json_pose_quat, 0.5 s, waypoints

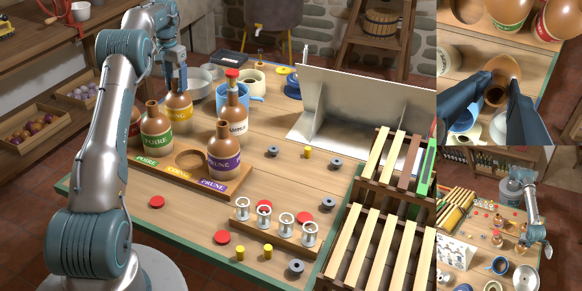R 760 -17 170, -1 1 -100, 48 88 0, 35. Base. Camera -410 -293 829, 79 9 -61, 8 -100 -4
{"arm": {"position": [0.760, -0.017, 0.170], "rotation": [0.004, -0.248, -0.969, -0.003], "gripper": 0.035}, "base": [0.000, 0.000, 0.000]}

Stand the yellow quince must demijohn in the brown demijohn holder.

{"arm": {"position": [0.760, -0.017, 0.213], "rotation": [-0.003, -0.246, -0.969, 0.002], "gripper": 0.025}, "base": [0.000, 0.000, 0.001]}
